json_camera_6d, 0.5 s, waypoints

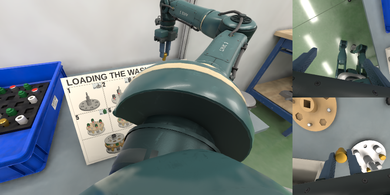R 94 -223 662, 0 74 67, 78 -43 47, 27. L -376 180 -98, 0 74 67, 31 -64 71, 110. Base. Head -72 42. Camera 475, 0 -74 -67
{"right": {"position": [0.094, -0.223, 0.662], "rotation": [-0.632, -0.518, 0.577, 0.775, -0.425, 0.467], "gripper": 0.027}, "left": {"position": [-0.376, 0.180, -0.098], "rotation": [-0.951, -0.205, 0.230, 0.308, -0.637, 0.707], "gripper": 0.110}, "base": [0.000, 0.000, 0.000], "head": [-1.257, 0.733]}

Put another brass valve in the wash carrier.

{"right": {"position": [0.208, -0.167, 0.719], "rotation": [-0.448, -0.602, 0.661, 0.894, -0.308, 0.326], "gripper": 0.000}, "left": {"position": [-0.375, 0.180, -0.098], "rotation": [-0.951, -0.206, 0.230, 0.308, -0.637, 0.707], "gripper": 0.110}, "base": [-0.001, 0.000, 0.000], "head": [-1.255, 0.733]}
